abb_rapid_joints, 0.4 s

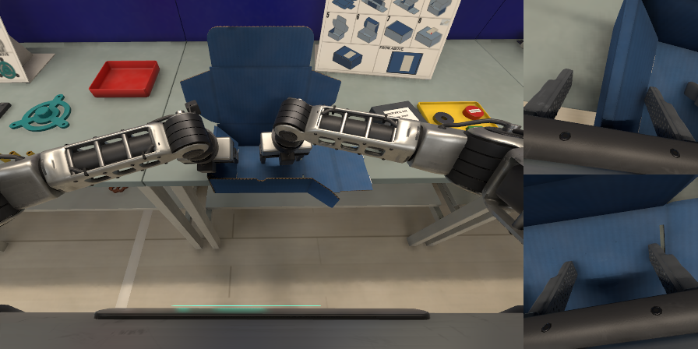R joints 59 22 -84 91 44 -76 66, 476 -51 17, 31 3 -95, 9 -100 0, 85. L joints 49 37 -75 110 33 -79 72, 451 114 42, 44 -4 -90, 0 -100 4, 85. Torso joints 486. Base. Head 0 57. Camera 108 0 505, 54 0 -84, 0 -100 0
T_ROB_R: MoveAbsJ [58.6,22.2,-84.1,90.9,44.4,-76.5,66.2], vmax, fine, tool0;
T_ROB_R: g_MoveTo 84.6;
T_ROB_L: MoveAbsJ [48.7,36.7,-74.8,109.9,32.5,-79.2,71.5], vmax, fine, tool0;
T_ROB_L: g_MoveTo 85.1;
Set_torso [485.7];
Set_base [0.0,0.0,0.0];
Set_head [0.1,57.3];

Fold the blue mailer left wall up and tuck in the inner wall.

T_ROB_R: MoveAbsJ [57.6,21.9,-84.6,89.3,44.5,-75.4,66.1], vmax, fine, tool0;
T_ROB_L: MoveAbsJ [48.7,36.3,-76.0,109.5,29.5,-80.4,71.7], vmax, fine, tool0;
T_ROB_L: g_MoveTo 84.8;
Set_base [0.1,0.0,0.0];
